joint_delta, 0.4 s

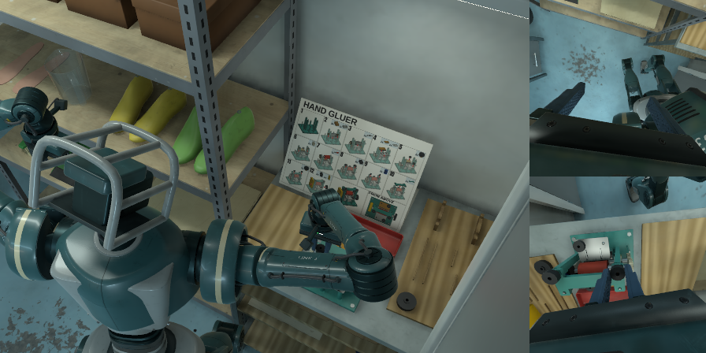R joints 30 116 -50 134 -85 63 38, 249 -417 164, 0 0 -100, 22 97 0, 25. L joints 130 60 -75 128 -40 113 -118, 229 221 432, 0 0 -100, -34 -94 0, 110. Torso joints 380. Base. Camera -504 -402 1421, 61 11 -79, 14 -99 -2

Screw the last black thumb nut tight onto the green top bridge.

R491502504499503496999496 L500499500499500500501500 B500500500
